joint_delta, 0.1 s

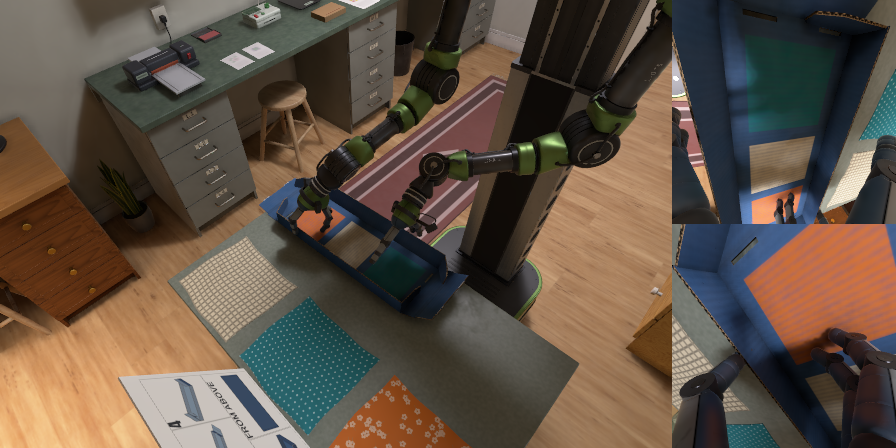R joints 6 5 73 -27 -30 -146, 586 -305 32, 20 -8 -98, -90 37 -22, 73, tips 0 -43 148, 12 56 147, -12 38 149. L joints -47 3 77 -58 -51 -103, 488 -58 60, 34 2 -94, 94 5 34, 126, tips 0 103 127, 12 -103 128, -12 -102 129. Torso joints 788. Base. Camera 1009 341 950, -41 -50 -77, -72 69 -7

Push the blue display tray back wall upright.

R498482493420538589485t500507498i500484500m500502498 L500501501501499498500t500499500i500500500m500499499 T499 B500500500
